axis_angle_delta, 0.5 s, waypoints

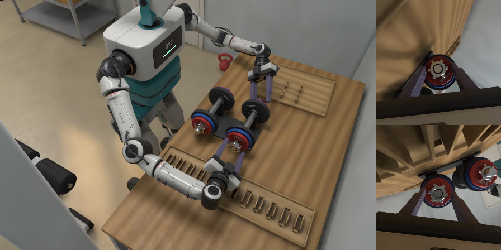R 539 -170 87, -14 96 -23, -87 -1 49, 70. L 534 119 87, 38 -85 -38, 71 0 71, 71. Base. Camera 737 -811 988, -35 55 -76, 86 52 -1

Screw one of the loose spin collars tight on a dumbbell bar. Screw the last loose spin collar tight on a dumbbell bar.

right position: 0.0 0.2 -0.2; rotation: 0.03 -1.00 0.00 7.6
left position: 0.0 0.5 0.0; rotation: -0.06 1.00 0.00 8.0
base: 0.0 0.0 0.0
